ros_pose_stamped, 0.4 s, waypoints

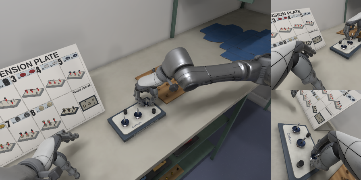R 559 -205 47, 0 0 -100, 82 57 0, 16, tips 16 33 134, 26 64 135, 6 64 135, -11 44 65. L 532 127 78, -6 -45 -89, -91 40 -15, 104, tips 9 10 133, 25 -112 135, 6 -113 135, -11 -113 131. Base. Camera 189 160 601, 56 -47 -68, -67 -74 -4
right_pose: {position: {x: 0.5592, y: -0.2049, z: 0.0471}, orientation: {x: -0.462, y: -0.887, z: -0.001, w: 0.000}}
right_gripper: {position: 0.0155}
right_thumb: {thumb_x: 0.0156, thumb_y: 0.0326, thumb_z: 0.1344}
right_index: {index_x: 0.0256, index_y: 0.0644, index_z: 0.1352}
right_middle: {middle_x: 0.0064, middle_y: 0.0643, middle_z: 0.1354}
right_ring: {ring_x: -0.0106, ring_y: 0.0444, ring_z: 0.0651}
left_pose: {position: {x: 0.5321, y: 0.1270, z: 0.0781}, orientation: {x: 0.517, y: -0.823, z: 0.182, w: 0.150}}
left_gripper: {position: 0.1037}
left_thumb: {thumb_x: 0.0088, thumb_y: 0.0099, thumb_z: 0.1331}
left_index: {index_x: 0.0249, index_y: -0.1125, index_z: 0.1348}
left_middle: {middle_x: 0.0065, middle_y: -0.1126, middle_z: 0.1353}
left_ring: {ring_x: -0.0114, ring_y: -0.1133, ring_z: 0.1313}
base: {forward: 0.0000, left: 0.0000, turn_left: 0.000}

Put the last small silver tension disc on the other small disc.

right_pose: {position: {x: 0.5591, y: -0.2049, z: 0.0473}, orientation: {x: -0.462, y: -0.887, z: 0.000, w: 0.000}}
right_thumb: {thumb_x: 0.0155, thumb_y: 0.0320, thumb_z: 0.1340}
right_index: {index_x: 0.0257, index_y: 0.0650, index_z: 0.1349}
right_middle: {middle_x: 0.0064, middle_y: 0.0648, middle_z: 0.1359}
right_ring: {ring_x: -0.0106, ring_y: 0.0443, ring_z: 0.0651}
left_pose: {position: {x: 0.5322, y: 0.1272, z: 0.0780}, orientation: {x: 0.517, y: -0.823, z: 0.182, w: 0.150}}
